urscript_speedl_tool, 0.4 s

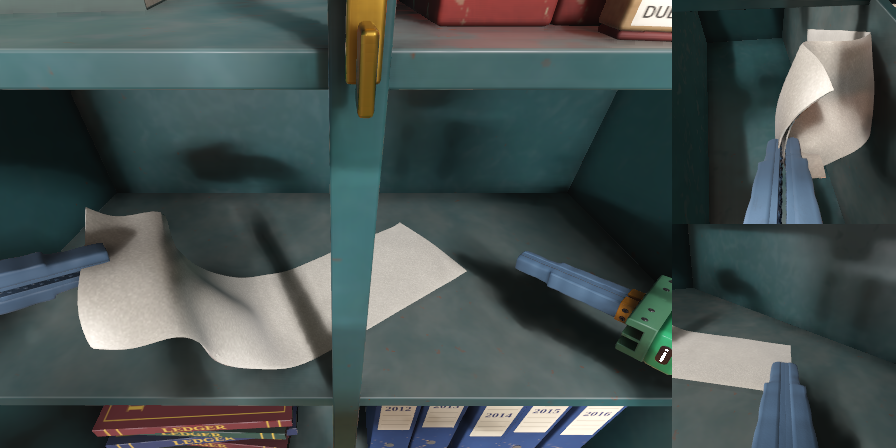R 220 270 276, -59 17 79, 80 -1 60, 0. L -191 187 190, 72 22 66, -16 98 -15, 3. Head 0 38. Camera 350, 0 61 79, 100 0 0

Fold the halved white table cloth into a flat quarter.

speedl(in_tool([0.000, 0.000, 0.000, 0.00, 0.00, 0.00]), a=5) # right
rq_move(255) # right
speedl(in_tool([0.021, -0.022, 0.139, -0.11, 0.18, 0.05]), a=5) # left
rq_move(255) # left
set_head([0.00, 0.00])
